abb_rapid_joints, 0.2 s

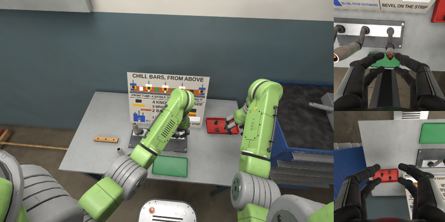R joints 12 -23 82 54 119 149 16, 464 -281 1041, 0 0 -100, -1 100 0, 39, tips 18 -27 146, 18 28 146, -18 28 147, -18 -27 146. L joints -30 -10 64 51 130 135 -110, 458 -17 979, 0 0 -100, 2 -100 0, 22, tips 18 19 147, 18 -19 147, -18 -19 146, -18 19 146. Torso joints 830. Base. Head 5 55. Camera 105 5 1666, 57 5 -82, 9 -100 0
T_ROB_R: MoveAbsJ [12.3,-23.3,82.4,54.1,118.7,149.4,16.1], vmax, fine, tool0;
T_ROB_R: g_MoveTo 39.0;
T_ROB_R: Set_thumb [18.1,-27.2,146.2];
T_ROB_R: Set_index [18.4,27.9,146.4];
T_ROB_R: Set_middle [-18.4,27.9,146.6];
T_ROB_R: Set_ring [-18.4,-27.5,146.4];
T_ROB_L: MoveAbsJ [-29.6,-9.6,64.3,51.2,129.8,134.7,-109.5], vmax, fine, tool0;
T_ROB_L: g_MoveTo 22.0;
T_ROB_L: Set_thumb [18.1,18.9,146.6];
T_ROB_L: Set_index [18.4,-19.1,146.7];
T_ROB_L: Set_middle [-18.4,-18.8,146.2];
T_ROB_L: Set_ring [-18.4,19.1,146.2];
Set_torso [829.6];
Set_base [0.0,0.0,0.0];
Set_head [4.9,54.9];

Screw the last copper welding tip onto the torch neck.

T_ROB_R: g_MoveTo 39.2;
T_ROB_R: Set_thumb [18.1,-26.4,146.1];
T_ROB_R: Set_index [18.4,27.6,146.4];
T_ROB_R: Set_middle [-18.4,28.1,146.6];
T_ROB_R: Set_ring [-18.4,-27.7,146.4];
T_ROB_L: MoveAbsJ [-29.6,-9.4,64.3,51.1,129.7,134.7,-109.6], vmax, fine, tool0;
T_ROB_L: g_MoveTo 20.9;
T_ROB_L: Set_thumb [18.1,17.9,146.6];
T_ROB_L: Set_index [18.4,-17.7,146.8];
T_ROB_L: Set_middle [-18.4,-18.0,146.3];
T_ROB_L: Set_ring [-18.4,18.2,146.2];
Set_base [-0.3,0.2,0.0];
Set_head [5.0,54.9];
